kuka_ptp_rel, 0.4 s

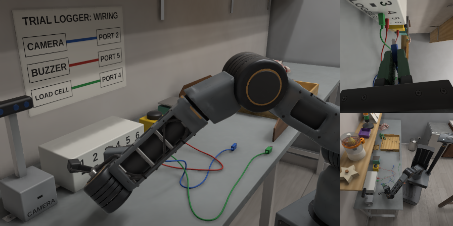R joints 25 50 82 -74 92 39, 434 -374 104, -60 -78 -18, -5 -19 98, 9. Torso joints 455. Base. Camera 753 266 481, -54 -77 -34, -81 58 0

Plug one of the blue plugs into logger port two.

PTP_REL {A1 3.13, A2 16.58, A3 -23.38, A4 -3.17, A5 3.13, A6 -7.00}
GRIP(0.0)
